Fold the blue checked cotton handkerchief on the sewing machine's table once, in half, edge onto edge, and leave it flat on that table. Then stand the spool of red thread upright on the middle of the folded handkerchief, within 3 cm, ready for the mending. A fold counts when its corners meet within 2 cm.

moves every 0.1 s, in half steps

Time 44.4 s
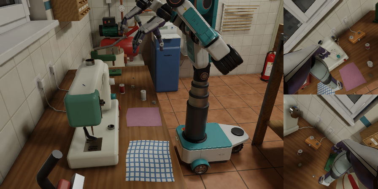C528 R488562564500600500400500491093t515490622i521603619m504605623r487605619l472601598e507526648 L509562472500600500600500509093t515510622i521397619m504395623r487394619l472399598e589572460

hold
L506510487499500502500
L511528468497502505500
R500500500 L516546446496502507500e488590513
L522558431494500509500e519582515
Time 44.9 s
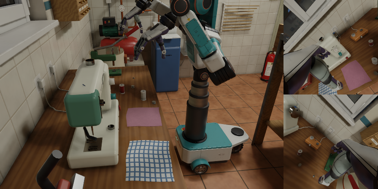C528 R488563564500600500400500491093t515490622i521603619m504605623r487605619l472601598e507526648 L511569463495600498600505508093t515510622i521397619m504395623r487394619l472399598e586585462

L528562425493500511500e534576519
L527564422493502511500e538568520
L527564422491502510500e538560522
L526564424491502510500
R502498501 L526562424493502511500
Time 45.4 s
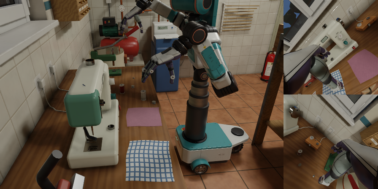C528 R488562564500600500400500491093t515490622i521603619m504605623r487605619l472601598e507526648 L518587442485598492599516506093t515510622i521397619m504395623r487394619l472398598e594604468

L524566424493500511500
L524566424491500510500
L526564424491502510500
L526562424493502511500
L524564424493502511500
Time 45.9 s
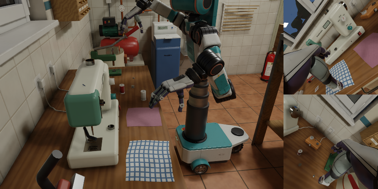C528 R488562564500600500400500491093t515490622i521603619m504605623r487605619l472601598e507526648 L525605421474596486596526503093t515510622i521397619m504395623r487394619l472398598e597616475

L524564424493500511500
L526564424493500511500
L526564426491502510500
L524564426491502510500
L522568433493500511500
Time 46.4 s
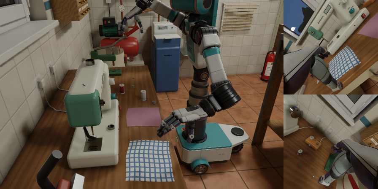C528 R488562564500600500400500491093t515490622i521603619m504605623r487605619l472601598e507526648 L531621402465592481594535500093t515510622i521397619m504395623r487394619l472398598e596617476

L519572445493500511500
L513570466494502509500
L506558485494500507500
L502538499495500505500
L501514502498500501500
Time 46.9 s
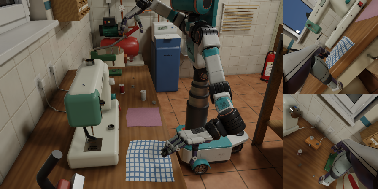C528 R488562564500600500400500491093t515490622i521603619m504605623r487605619l472601598e507526648 L533638393458588477591542497093t515510622i521397619m504395623r487394619l472398598e594619477

L500500500
hold
hold
L499506498
L496520491
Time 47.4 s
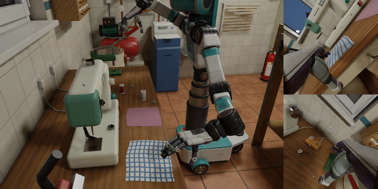C528 R488562564500600500400500491093t515490622i521603619m504605623r487605619l472601598e507526648 L533639393458588477591542497093t515510622i521397619m504395623r487394619l472398598e594619477

L496530491
L497532495
L500528500
L500522500
L500514500
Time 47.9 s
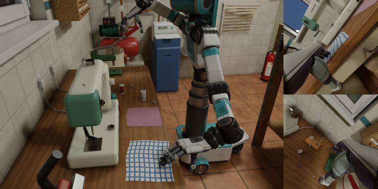C528 R488562564500600500400500491093t515490622i521603619m504605623r487605619l472601598e507526648 L532646392458588477590543497093t515510622i521395618m504394623r487394619l472398598e592619476

hold
hold
L502508501i500502501
L512506503501500502500i500503501
L524504504500500506500m500502501
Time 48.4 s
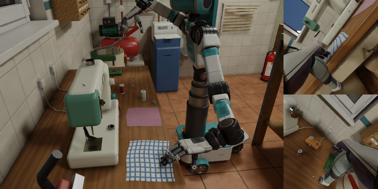C528 R488562564500600500400500491093t515490622i521603619m504605623r487605619l472601598e507526648 L534647392455586477589545497093t515510622i521394618m504393622r487394619l472398598e592619477

L534504503501500511500i501504502m500503501
L538506504501500513500
L534506503501500513500i501504501
L526506503500500508500
L514504502501500504500i500503501
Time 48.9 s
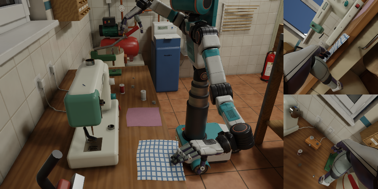C528 R488562564500600500400500491093t515490622i521603619m504605623r487605619l472601598e507526648 L542647393447581477584554498093t515510622i521396619m504395623r487394619l472398598e596621479

hold
L502502501
hold
L502502501500498500500m500500499
L501502504500490500500i500504501
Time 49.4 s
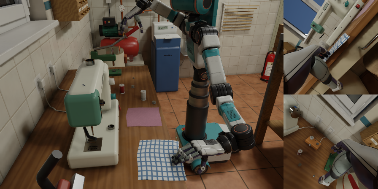C528 R488562564500600500400500491093t515490622i521603619m504605623r487605619l472601598e507526648 L542648393446581477583555499093t515510622i521396619m504395623r487394619l472398598e596622479

L502502509499484502500
L501502504496490514500
L498500499495500526500
L494492498496502530500m500500501
L489482501498500531500i500499500
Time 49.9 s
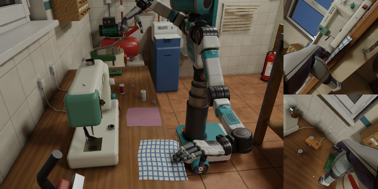C528 R488562564500600500400500491093t515490622i521603619m504605623r487605619l472601598e507526648 L541646393433569472572570502093t515510622i521400620m504395623r487394619l472398598e594627483

L488478505500500531500i500497499
L488480505501498529500
L488482505501498527500
L489482503500500525500
L491486502499500520500
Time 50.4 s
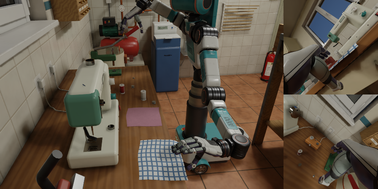C528 R488562564500600500400500491093t515490622i521603619m504605623r487605619l472601598e507526648 L537641395419552472553585502093t515510622i521397619m504395623r487394619l472398598e589628484

L494488500500498515500
L498494501500500508500
hold
hold
hold
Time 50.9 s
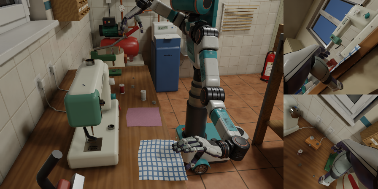C528 R488562563500600500400500491093t515490622i521603619m504605623r487605619l472601598e507526648 L537640394416545471547588502093t515510622i521397619m504395623r487394619l472398598e588627484

R500500500
R499500502
Lt502488500i500506502m500510501r499499499l500508504
Lt502487502i500514503m500515502r499505501l498508504
Lt503474504i503506502m500515501r499507502l498507504
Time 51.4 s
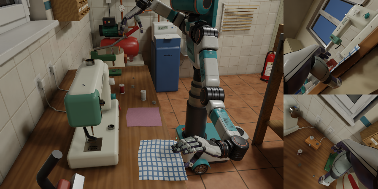C528 R488562564500600500400500491093t515490622i521603619m504605623r487605619l472601598e507526648 L536640395416546471547588502077t517499623i521406621m504407625r487397620l470406602e588627484

Lt503469502i503507502m500513500r500509502l499505502
Lt503470500i502506502m500509499r500507501l501505502
Li500508502m500507499l501506502
Lt501490498i499511501m500504498r500505500l501505502
Li499514501m500502499r500505500l501505502
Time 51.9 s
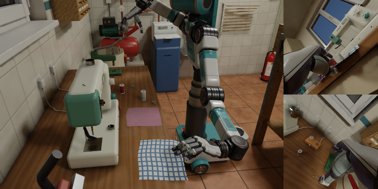C528 R488562564500600500400500491093t515490622i521603619m504605623r487605619l472601598e507526648 L536640395416546471547588502032t520466624i523418624m504420623r487407621l471414605e588627484

Lt499498499i499513500r500505500l502505501
L502498501t499498499i499511500r501505500
Lt498497498i499512499r501505499
Lt501494497i499510499l500502501
R500498500 Lt502494498i499512498r500504499l500502501
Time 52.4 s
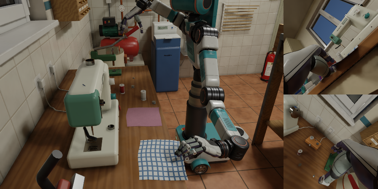C528 R488562564500600500400500491093t515490622i521603619m504605623r487605619l472601598e507526648 L536640395416546471547588502017t519460621i522437623m504420623r488415620l472419606e588628484

Li499512497r500505499l500501500
Lt501497500i499510498l500499500
Lt501494498
Lt500491496
Lt499490495
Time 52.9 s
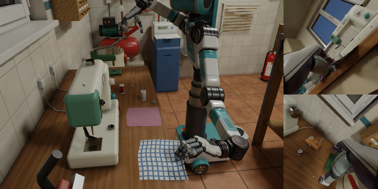C528 R488562563500600500400500491093t515490622i521603619m504605623r487605619l472601598e507526648 L536640395416546471547588502012t520459621i521444621m504420623r488419620l472418606e588628484

Lt499490495
Lt499489495
Lt498488494
Lt500492497
R500500500 Lt502497499
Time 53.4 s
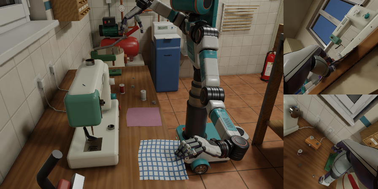C528 R488562564500600500400500491093t515490622i521603619m504605623r487605619l472601598e508526648 L536640395416546471547588502011t519458621i521443622m504420623r488419620l472418606e588628484

R500500500 Lt502497500
hold
hold
L485486500501502488500t501494498
L471472501503504474500t500492496
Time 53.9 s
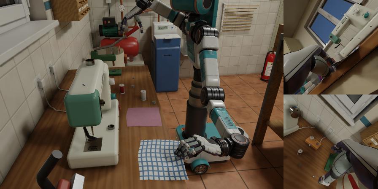C528 R488562564500600500400500491093t515490622i521603619m504605623r487605619l472601598e507526648 L536638395419551472553585502015t519464623i521447621m504420623r488419620l472418606e588628484

L462470502502504469500t499490495
L456474501500504469500t499483494
L455478498499506471500t499472491
R496500499 L455482496499506473500t500467490
L457486497499504473500
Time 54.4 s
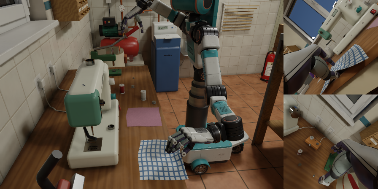C528 R488562564500600500400500491093t515490622i521603619m504605623r487605619l472601598e507526648 L529633395438575476577564501036t517485627i521448620m504420623r488419620l472418606e590625482

L457488497496504474500
L455488496496506476500
L453488498498506477500
L447492498498504475500
L454498500499504473500
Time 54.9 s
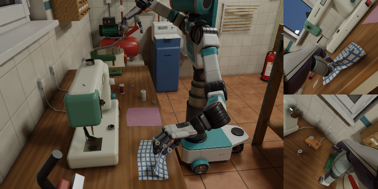C528 R488562564500600500400500491093t515490622i521603619m504605623r487605619l472601598e507526648 L519632395461589478592540498010t515457621i521443622m504420623r488419620l472418606e589617475

L458494501497502472500
L458496503498502470500
L462496502498502468500
L471496501498500470500
L477498500498500477500
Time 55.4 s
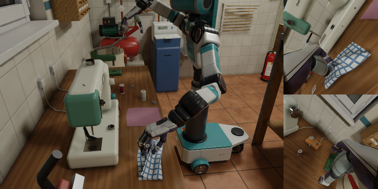C528 R488562564500600500400500491093t515490622i521603619m504605623r487605619l472601598e507526648 L510632395487596476599512496009t514456621i521443622m504420623r488419620l472418606e582606469

L479500501499500481500
L481500501500500484500
L484500500500498484500
L484506500498498483500
L485512500498498483500
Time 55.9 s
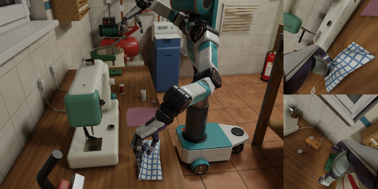C528 R488562564500600500400500491093t515490622i521603619m504605623r487605619l472601598e507526648 L506634395504597476600495497009t514456621i521443622m504420623r488419620l472418606e574598467

L485516500500498484500
L488516499500498485500
L494510500498500491500
hold
L500500500500500500500
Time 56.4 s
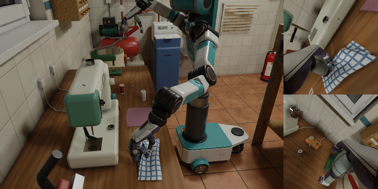C528 R488562564500600500400500491093t515490622i521603619m504605623r487605619l472601598e507526648 L504636394513596475599486498009t514456621i521443622m504420623r488419620l472418606e568595468

hold
hold
hold
L506484502499500502500
L510470501501500504500
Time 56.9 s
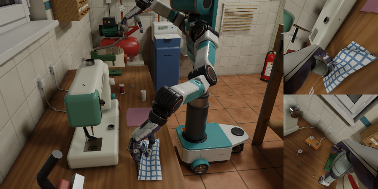C528 R488562564500600500400500491093t515490622i521603619m504605623r487605619l472601598e507526648 L505634395512596475599487498009t514456621i521443622m504420623r488419620l472418606e569595468

L518462501500500506500
L523464500500500508500
L515478500
hold
L500498500
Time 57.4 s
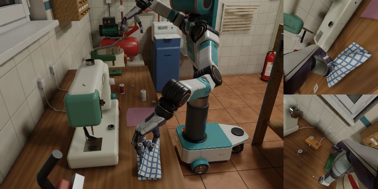C528 R488562564500600500400500491093t515490622i521603619m504605623r487605619l472601598e507526648 L508629395508597475600491498009t514456621i521443622m504420623r488419620l472418606e574595466

L502498501
hold
hold
hold
hold
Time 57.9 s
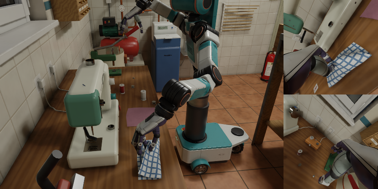C528 R488562564500600500400500491093t515490622i521603619m504605623r487605619l472601598e507526648 L508629395508597476600491498009t514456621i521443622m504420623r488419620l472418606e574595466

hold
L492512500501498496500
L484526500500494492500
L481532501498492491500
L487528503500494492500
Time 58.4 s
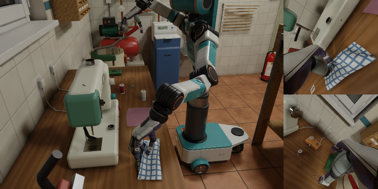C528 R488562564500600500400500491093t515490622i521603619m504605623r487605619l472601598e507526648 L505634395514596476599486502009t514456621i521442622m504420623r488419620l472418606e570595467

L494516500
hold
hold
hold
hold
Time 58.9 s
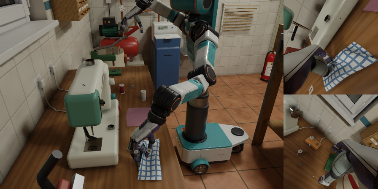C528 R488562564500600500400500491093t515490622i521603619m504605623r487605619l472601598e507526648 L505636395516596477599484503009t514455621i521442622m504420623r488419620l472418606e568595468

Lt504496498i500497501
Lt505508501
Lt506510501
Lt503511502
hold
